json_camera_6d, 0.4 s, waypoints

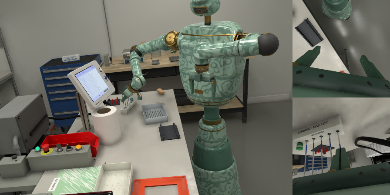R -161 17 1805, -55 59 60, -47 38 -80, 2. L 286 -21 1315, 11 92 37, 74 18 -65, 110. Base. Camera 769, -11 -92 -37
{"right": {"position": [-0.161, 0.017, 1.805], "rotation": [0.696, 0.715, -0.065, -0.467, 0.383, -0.797], "gripper": 0.002}, "left": {"position": [0.286, -0.021, 1.315], "rotation": [0.668, -0.345, 0.659, 0.736, 0.176, -0.654], "gripper": 0.110}, "base": [0.000, 0.000, 0.000]}

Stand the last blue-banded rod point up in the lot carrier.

{"right": {"position": [-0.160, 0.027, 1.809], "rotation": [0.696, 0.715, -0.064, -0.467, 0.383, -0.797], "gripper": 0.000}, "left": {"position": [0.286, -0.021, 1.315], "rotation": [0.668, -0.344, 0.660, 0.736, 0.176, -0.654], "gripper": 0.110}, "base": [0.000, 0.000, 0.000]}
